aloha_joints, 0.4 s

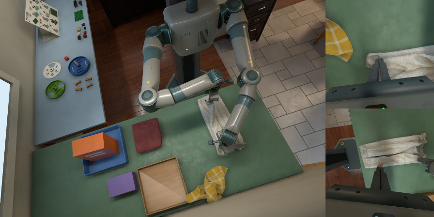R joints 95 22 -89 118 95 -91 21, 484 -34 201, 0 0 -100, 97 -26 0, 2. L joints 80 -6 -89 40 82 -83 -43, 747 -53 39, 0 0 -100, -100 -1 0, 6. Torso joints 685. Base. Camera 898 -292 1244, -40 -4 -91, 27 95 -16
[1.391, -0.099, -1.558, 0.694, 1.427, -1.448, -0.756, 0.04, 1.652, 0.389, -1.546, 2.053, 1.657, -1.584, 0.359, 0.01, 0.685, 0.000, 0.000, 0.000]

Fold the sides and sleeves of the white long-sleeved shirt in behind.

[1.386, -0.135, -1.554, 0.602, 1.425, -1.437, -0.812, 0.06, 1.649, 0.395, -1.545, 2.055, 1.648, -1.587, 0.276, 0.00, 0.686, 0.000, 0.000, 0.000]
